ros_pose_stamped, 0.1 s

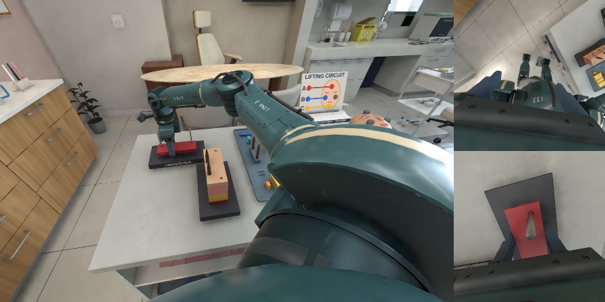R 598 -372 929, 0 0 -100, 75 -66 0, 55. L 257 131 1387, 0 0 -100, 0 -100 0, 110. Base. Head -52 40. Camera 82 -67 1379, 47 -60 -64, -79 -62 0
right_pose: {position: {x: 0.5978, y: -0.3720, z: 0.9291}, orientation: {x: -0.911, y: -0.412, z: 0.001, w: 0.002}}
right_gripper: {position: 0.0555}
left_pose: {position: {x: 0.2571, y: 0.1308, z: 1.3874}, orientation: {x: 1.000, y: 0.001, z: 0.000, w: 0.001}}
left_gripper: {position: 0.1100}
base: {forward: 0.0000, left: 0.0000, turn_left: 0.000}
head: {pan: -0.906, tilt: 0.697}

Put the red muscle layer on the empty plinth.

right_pose: {position: {x: 0.5978, y: -0.3720, z: 0.9231}, orientation: {x: -0.911, y: -0.412, z: 0.000, w: 0.001}}
right_gripper: {position: 0.0418}
base: {forward: 0.0000, left: 0.0001, turn_left: 0.000}
